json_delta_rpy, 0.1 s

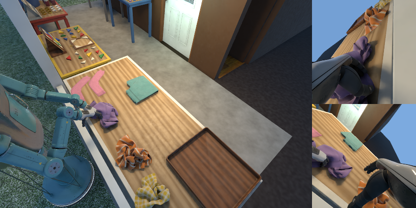R 415 -126 1044, 0 0 -100, 100 0 0, 96, tips 15 -12 123, 21 106 124, 4 106 125. L 457 79 816, 1 0 -100, -73 68 0, 40, tips 15 -19 125, 21 -74 126, 4 -74 125. Base. Camera 368 -845 1970, 41 49 -77, 80 -60 4

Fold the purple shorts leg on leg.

{}
